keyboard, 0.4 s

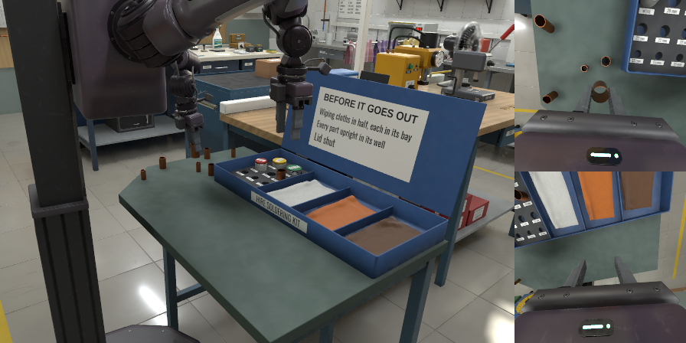R 81 279 952, -1 100 0, 49 0 -87, 53. L -196 448 1317, 14 98 11, 60 0 -80, 29. Base. Camera 562, 1 37 93, 100 -3 0

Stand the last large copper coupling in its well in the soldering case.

L> d82 x2
